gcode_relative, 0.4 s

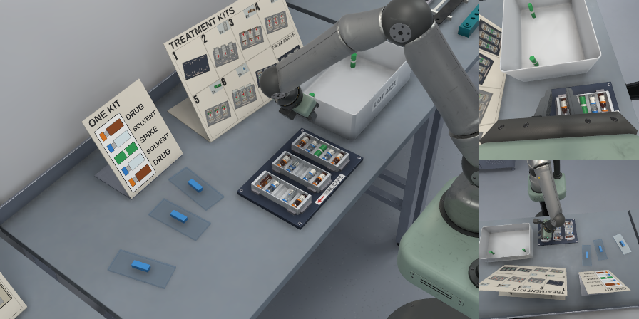R 522 7 107, -2 -55 -83, -100 3 0, 28. Camera -238 1083 1312, 48 -50 -72, -77 -64 -6

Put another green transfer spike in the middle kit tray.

G91 G1 X24.0 Y-50.3 Z14.7 A27.1 B-1.1 C-4.9 S28.0
